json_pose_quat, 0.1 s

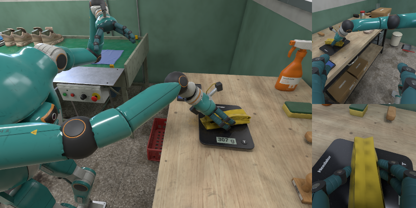R 752 141 40, 74 17 -65, 31 -94 11, 48, tips 0 -31 145, 12 34 146, -12 35 146. L 320 307 240, 52 -73 -45, -84 -54 -10, 126, tips 0 75 145, 12 -74 147, -12 -74 147. Camera 601 -351 464, -15 78 -61, 99 16 -3
{"right": {"position": [0.752, 0.141, 0.040], "rotation": [0.016, -0.893, -0.167, -0.417], "gripper": 0.048, "thumb": [0.000, -0.031, 0.145], "index": [0.012, 0.034, 0.146], "middle": [-0.012, 0.035, 0.146]}, "left": {"position": [0.320, 0.307, 0.240], "rotation": [0.214, 0.734, -0.430, 0.480], "gripper": 0.126, "thumb": [0.000, 0.075, 0.145], "index": [0.012, -0.074, 0.147], "middle": [-0.012, -0.074, 0.147]}}

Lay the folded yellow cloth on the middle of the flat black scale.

{"right": {"position": [0.752, 0.141, 0.042], "rotation": [0.017, -0.893, -0.166, -0.417], "gripper": 0.033, "thumb": [0.000, -0.021, 0.142], "index": [0.012, 0.026, 0.144], "middle": [-0.012, 0.028, 0.145]}}
